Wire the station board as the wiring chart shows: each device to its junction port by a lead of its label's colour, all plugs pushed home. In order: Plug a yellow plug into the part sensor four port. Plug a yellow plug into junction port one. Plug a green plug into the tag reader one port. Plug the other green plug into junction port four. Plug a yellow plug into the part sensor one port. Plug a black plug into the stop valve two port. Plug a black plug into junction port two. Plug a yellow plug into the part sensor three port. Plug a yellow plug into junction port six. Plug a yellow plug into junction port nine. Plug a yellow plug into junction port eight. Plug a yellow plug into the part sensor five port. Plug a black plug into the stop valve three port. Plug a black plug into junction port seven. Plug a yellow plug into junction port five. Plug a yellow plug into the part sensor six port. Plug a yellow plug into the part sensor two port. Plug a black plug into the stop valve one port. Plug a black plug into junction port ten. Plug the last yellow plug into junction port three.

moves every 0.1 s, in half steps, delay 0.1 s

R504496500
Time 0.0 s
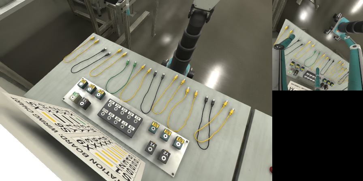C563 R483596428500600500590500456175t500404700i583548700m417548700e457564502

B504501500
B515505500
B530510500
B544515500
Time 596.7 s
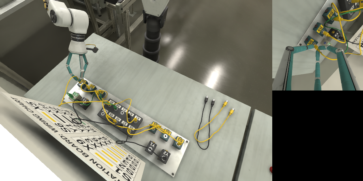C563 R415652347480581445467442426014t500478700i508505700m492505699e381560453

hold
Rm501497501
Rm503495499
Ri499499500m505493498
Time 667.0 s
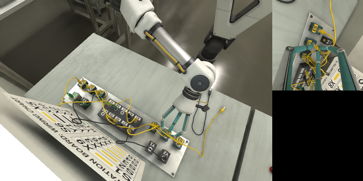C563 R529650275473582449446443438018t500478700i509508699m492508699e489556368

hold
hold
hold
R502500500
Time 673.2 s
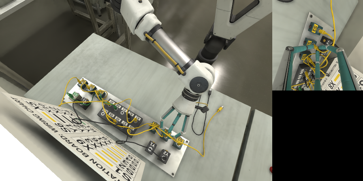C563 R528651275472582449446443438019t500478700i511506700m488506700e489557368

hold
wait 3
R509484507
R515466514
R532438523
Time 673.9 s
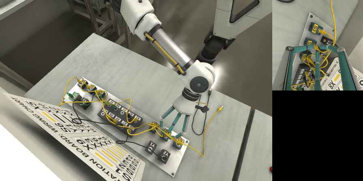C563 R529651275472582449446443438022t500478700i513507700m487507700e489557368

R545420533504502496500i500501499
R555420534513502489500m500501499
R557432528524504480500
R560446520531502473500
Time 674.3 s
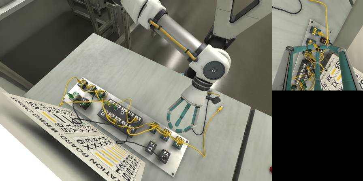C563 R536639280475584452444447436022t500478700i513508699m487507699e489551369

R566456519533504471500
R571464517533502469500
R575472516533504471500
R577480512535504469500
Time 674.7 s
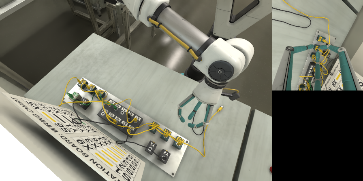C563 R548632285489595470436470429023t500478700i513508699m487508699e491549367

R578486508535504471500
R578494508533502469500
R575502510533502471500e526532462
R575510514533504469500
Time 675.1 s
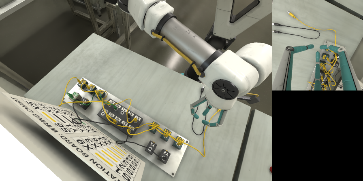C563 R561631288505599490432496427023t500478700i513508699m487508699e496552360

R575514514533504471500
R573524513533504471500
R569528511533504471500
R567532513533504469500
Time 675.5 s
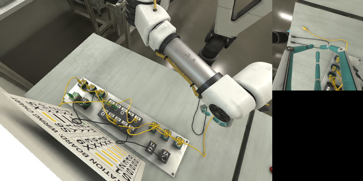C563 R575634291522597509432522431023t500478700i513508699m487508699e501559353

R565538515533504469500
R561544516533504471500
R559550516533504471500
R555556514533504471500
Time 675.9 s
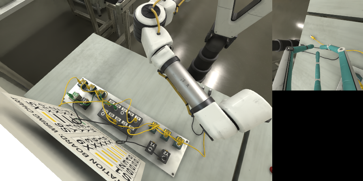C563 R586640295539588527436547439023t500478700i513508699m487508699e507571349

R551562515533504469500
R547568517533504471500e535590488
R540570518531504471500
R534566518527502477500
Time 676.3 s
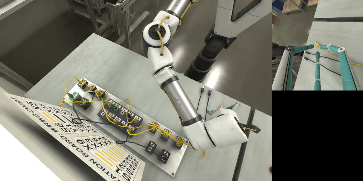C563 R595650298554573543445568452023t500478700i513508699m487508699e513585346

R525556515520502482500
R520544516511502489500
R513536513
R509524509
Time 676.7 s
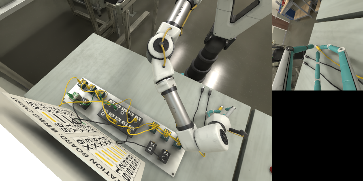C563 R600659301561562550452579461023t500478700i513508699m487508699e518597345

R505516507
hold
hold
hold
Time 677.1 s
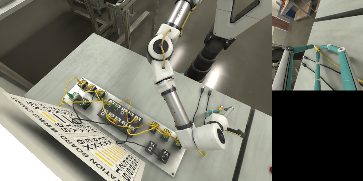C563 R600661302562561549452579461023t500478700i513508699m487508699e519600346

hold
R505508515500496502500
R508516525500492502500
R507524529
R506522523
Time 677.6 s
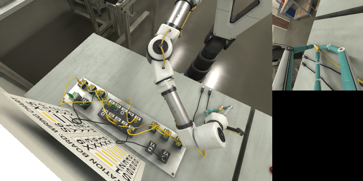C563 R601663304560562551453579460023t500478700i513508699m487508699e518600346

R503520512
R502514504
R502510500
R502506500
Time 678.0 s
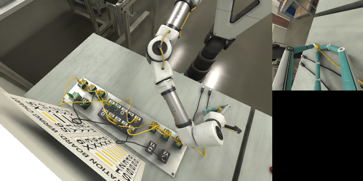C563 R601667306560562551453579460023t500478700i513508699m487508699e518602347

hold
hold
Ri501500501m500500501
hold
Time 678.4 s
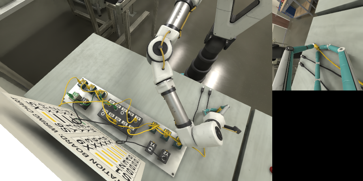C563 R601667306559562551453579460022t500478700i513507699m487507699e519602347

Ri501501501
Ri501502501m499501501
Ri501503501m498502501
Ri501504501m498503501
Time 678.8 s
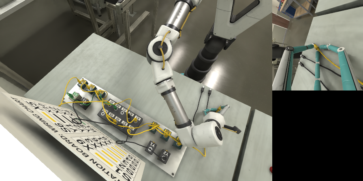C563 R601667306559562551453579460022t500478700i513507700m487507700e519602347

Ri501504500
Ri501505500m497504500
hold
hold
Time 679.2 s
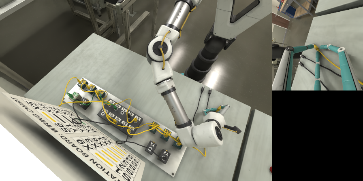C563 R601667306560562551453579460023t500478700i513508699m486508699e519602347

hold
hold
hold
hold
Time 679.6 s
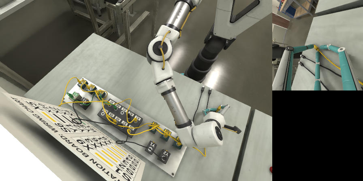C563 R601667306560562551453579460023t500478700i513508699m486508699e519602347

hold
hold
hold
hold
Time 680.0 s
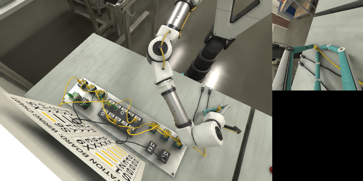C563 R601667306560562551453579460023t500478700i513508699m486508699e519602347

hold
hold
hold
hold
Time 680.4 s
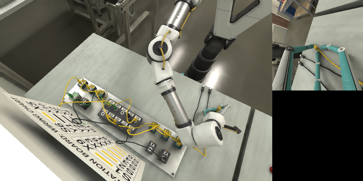C563 R601667306560562551453579460023t500478700i513508699m486508699e519602347

hold
hold
hold
hold
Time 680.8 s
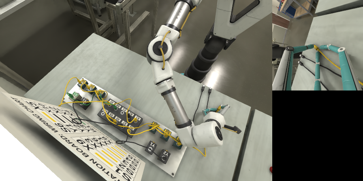C563 R601667306560562551453579460023t500478700i513508699m486508699e519602347

hold
hold
hold
hold
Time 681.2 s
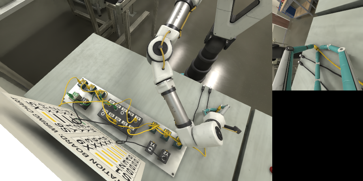C563 R601667306560562551453579460023t500478700i513508699m486508699e519602347

hold
hold
hold
R500504502
